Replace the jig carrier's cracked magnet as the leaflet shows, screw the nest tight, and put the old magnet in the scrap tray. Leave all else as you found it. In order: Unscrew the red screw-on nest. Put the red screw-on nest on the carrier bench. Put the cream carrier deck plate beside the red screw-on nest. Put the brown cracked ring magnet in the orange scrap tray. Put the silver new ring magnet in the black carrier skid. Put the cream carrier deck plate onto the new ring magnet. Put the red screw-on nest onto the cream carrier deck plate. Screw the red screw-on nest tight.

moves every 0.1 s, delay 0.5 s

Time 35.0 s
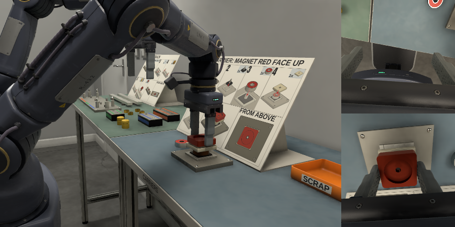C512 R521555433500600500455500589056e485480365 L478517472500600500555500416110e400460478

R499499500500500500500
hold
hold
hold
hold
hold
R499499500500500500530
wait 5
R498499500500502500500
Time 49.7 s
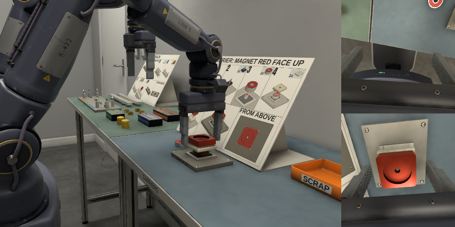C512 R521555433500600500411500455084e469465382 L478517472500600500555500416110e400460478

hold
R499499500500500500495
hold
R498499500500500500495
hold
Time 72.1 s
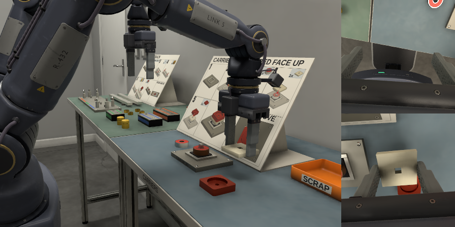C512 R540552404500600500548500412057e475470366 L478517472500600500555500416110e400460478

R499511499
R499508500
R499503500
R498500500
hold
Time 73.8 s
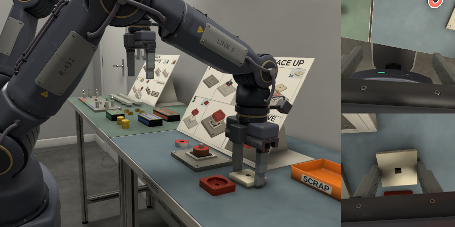C512 R543566400500600500548500412057e480475366 L478517472500600500555500416110e400460478

hold
hold
hold
hold
R498499501500500500517
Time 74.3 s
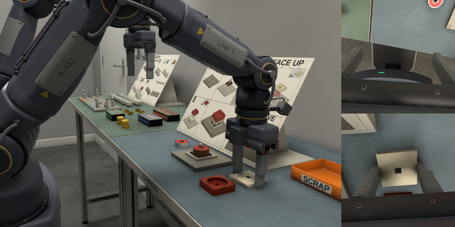C512 R543567400500600500548500412057e481475366 L478516472500600500555500416110e400460478

hold
hold
R499499500
hold
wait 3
R499493500
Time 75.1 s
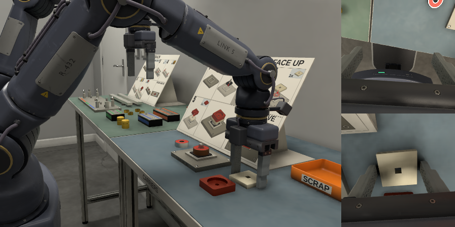C512 R543567400500600500548500412074e481475366 L478517472500600500555500416110e400460478

R499487500
R498480501
R497475502
R496471504
R494471507
R487475516
R480482525
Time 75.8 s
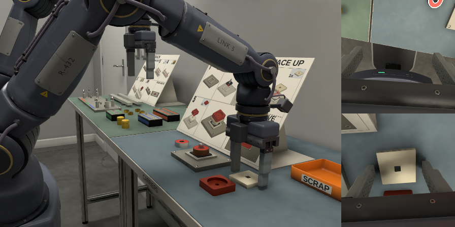C512 R543564400500600500548500412074e480474366 L478517472500600500555500416110e400460478

R476491531
R475497533
R477499533
R477500533
R478501531
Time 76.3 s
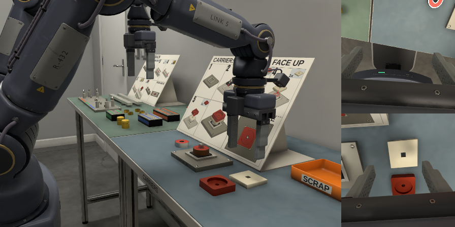C512 R540550404500600500548500412074e475470366 L478517472500600500555500416110e400460478

R481502527
R485506522
R488511517
R492512509
R496511502
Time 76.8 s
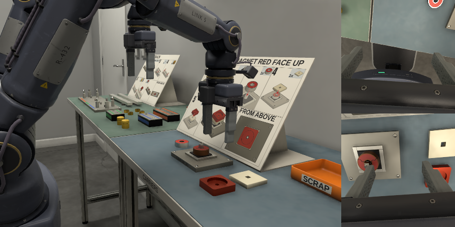C512 R528548422500600500548500412074e472467371 L478517472500600500555500416110e400460478

hold
R499502499
hold
hold
R499501501500500500495
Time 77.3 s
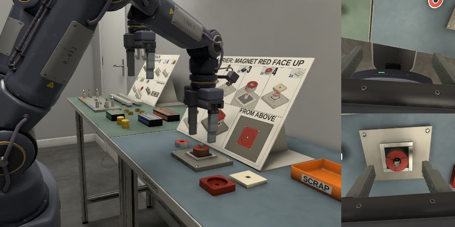C512 R521553432500600500548500412074e473468376 L478517472500600500555500416110e400460478

R499505501
R499508502500500500495
R499509502
R499508502500500500495
R499508501
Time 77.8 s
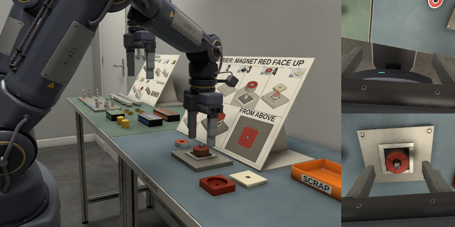C512 R520555432500600500548500412074e473468376 L478517472500600500555500416110e400460478

R500507500500500499495
R500506499500500499496
hold
R499500500
hold
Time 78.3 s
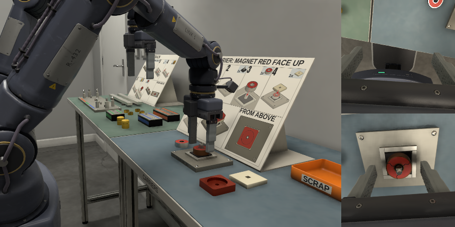C512 R520559433500600500548500412069e475469377 L478517472500600500555500416110e400460478

hold
R499499500500500500495
hold
R499499500500500500495
hold
R499499500500500500495
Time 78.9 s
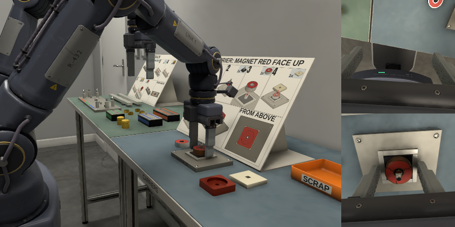C512 R521562433500600500548500412060e476470378 L478517472500600500555500416110e400460478

hold
R499499500500500500495
hold
R499500500500500500495
hold
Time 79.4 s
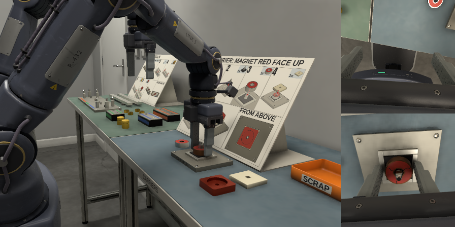C512 R521562433500600500548500412050e476470378 L478517472500600500555500416110e400460478

R499500500500500500495
R499500500500500500504
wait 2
R498499500
hold
R499497500
R499496500
R499495500
R499495500
R499495500
